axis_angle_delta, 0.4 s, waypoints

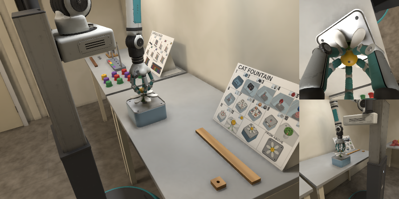R 321 86 167, 0 0 -100, 0 100 0, 37, tips 0 -26 145, 25 -8 145, 15 22 145, -16 21 145, -26 -9 145. Base. Camera -122 -983 686, 36 82 -45, 87 -46 -14

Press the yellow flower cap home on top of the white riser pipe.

position: 0.0 0.0 -0.8; gripper: 2.1; thumb: 0.0 0.6 -0.2; index: -1.1 0.3 -0.4; middle: -0.6 -0.9 -0.4; ring: 0.7 -0.8 -0.4; little: 1.0 0.3 -0.4
base: 0.0 0.0 0.0
